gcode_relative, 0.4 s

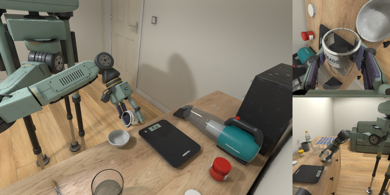R 682 182 96, 65 19 -74, -70 -24 -68, 57. Camera 1055 -126 482, -63 60 -50, 64 76 11

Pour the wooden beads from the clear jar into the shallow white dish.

G91 G1 X-3.0 Y7.7 Z-7.4 A8.1 B4.6 C-2.5 S40.3
